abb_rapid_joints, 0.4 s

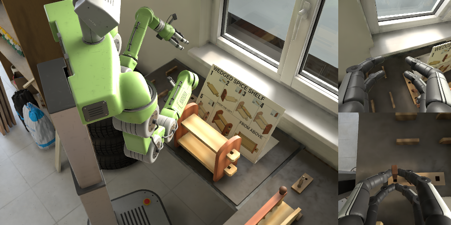R joints -46 5 47 42 54 -98 55, 375 251 906, -15 42 -89, 94 33 0, 5, tips 17 -10 146, 18 11 147, -18 5 145, -18 -4 145. L joints 44 -30 83 71 69 -112 94, 503 417 1128, 69 -9 -72, -2 -100 10, 44, tips 18 30 147, 18 -30 147, -18 -30 147, -18 30 146. Torso joints 808. Base. Camera -80 -907 2201, 24 63 -74, 92 -38 -3
T_ROB_R: MoveAbsJ [-45.9,4.8,46.6,41.9,53.5,-97.6,54.9], vmax, fine, tool0;
T_ROB_R: g_MoveTo 5.0;
T_ROB_R: Set_thumb [17.4,-9.9,146.1];
T_ROB_R: Set_index [18.4,11.1,146.7];
T_ROB_R: Set_middle [-18.4,5.4,145.4];
T_ROB_R: Set_ring [-18.4,-4.0,145.2];
T_ROB_L: MoveAbsJ [43.9,-30.4,82.5,71.0,69.0,-111.8,93.7], vmax, fine, tool0;
T_ROB_L: g_MoveTo 44.4;
T_ROB_L: Set_thumb [18.5,30.0,146.6];
T_ROB_L: Set_index [18.4,-30.4,146.6];
T_ROB_L: Set_middle [-18.4,-30.1,146.6];
T_ROB_L: Set_ring [-18.4,29.7,146.4];
Set_torso [807.8];
Set_base [0.0,0.0,0.0];

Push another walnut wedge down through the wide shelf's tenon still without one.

T_ROB_R: MoveAbsJ [-46.1,5.1,46.3,41.7,53.4,-97.2,54.9], vmax, fine, tool0;
T_ROB_R: g_MoveTo 0.0;
T_ROB_R: Set_thumb [17.8,15.8,131.3];
T_ROB_R: Set_index [18.4,-26.4,122.6];
T_ROB_R: Set_middle [-18.4,-27.7,122.3];
T_ROB_R: Set_ring [-18.4,28.9,122.3];
T_ROB_L: Set_thumb [18.5,30.4,146.9];
T_ROB_L: Set_index [18.4,-30.6,147.4];
T_ROB_L: Set_middle [-18.4,-30.2,146.6];
T_ROB_L: Set_ring [-18.4,30.0,146.5];
